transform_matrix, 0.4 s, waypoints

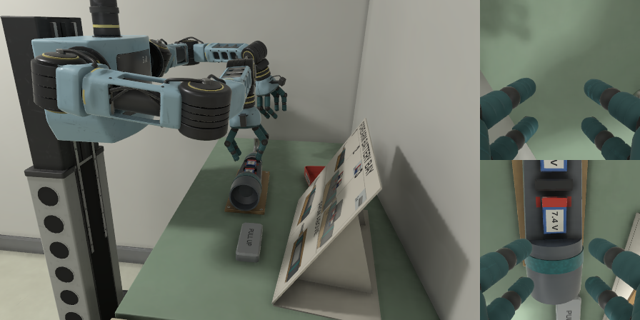R 395 60 928, 10 2 -99, 100 0 10, 44, tips 19 -30 131, 19 30 131, -19 30 131, -19 -31 131. L 458 405 967, 36 15 -92, -56 -75 -35, 37, tips 18 27 131, 19 -27 131, -19 -27 131, -19 27 131. Base. Camera 484 -843 1269, -11 92 -37, 99 13 1
right matrix: -0.004 0.995 0.099 0.395 1.000 0.002 0.020 0.060 0.020 0.099 -0.995 0.928; gripper: 0.044; thumb: 0.019 -0.030 0.131; index: 0.019 0.030 0.131; middle: -0.019 0.030 0.131; ring: -0.019 -0.031 0.131
left matrix: 0.747 -0.556 0.363 0.458 -0.637 -0.755 0.155 0.405 0.188 -0.347 -0.919 0.967; gripper: 0.037; thumb: 0.018 0.027 0.131; index: 0.019 -0.027 0.131; middle: -0.019 -0.027 0.131; ring: -0.019 0.027 0.131
base: 0.000 0.000 0.000

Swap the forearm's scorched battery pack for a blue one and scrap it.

right matrix: -0.004 0.962 0.273 0.399 0.998 -0.012 0.057 -0.098 0.058 0.273 -0.960 0.916; gripper: 0.045; middle: -0.019 0.031 0.131; ring: -0.019 -0.031 0.132
left matrix: 0.748 -0.556 0.362 0.458 -0.637 -0.754 0.157 0.404 0.186 -0.348 -0.919 0.967; gripper: 0.038; middle: -0.019 -0.028 0.131; ring: -0.019 0.028 0.131
